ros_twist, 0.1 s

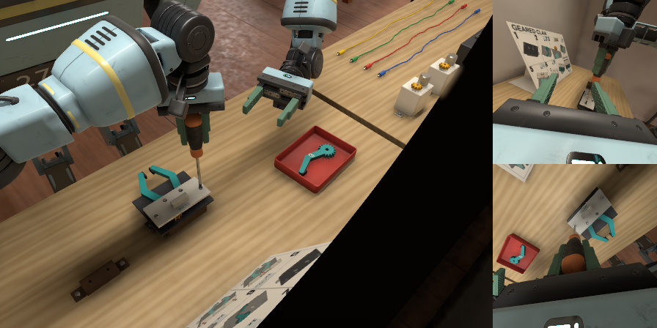R 374 123 202, 0 0 -100, -46 -89 0, 29. L 394 271 200, 42 -91 0, -91 -42 0, 66. Base. Camera 838 -115 688, -53 42 -74, 60 80 2

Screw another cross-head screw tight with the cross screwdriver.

right_twist: {linear: {x: 0.000, y: 0.000, z: 0.000}, angular: {x: 0.00, y: 0.00, z: 0.00}}
right_gripper: {position: 0.000}
left_twist: {linear: {x: 0.000, y: 0.000, z: 0.000}, angular: {x: 0.00, y: 0.00, z: 0.00}}
left_gripper: {position: 0.066}
cmd_vel: {linear: {x: 0.000, y: 0.000}, angular: {z: 0.00}}
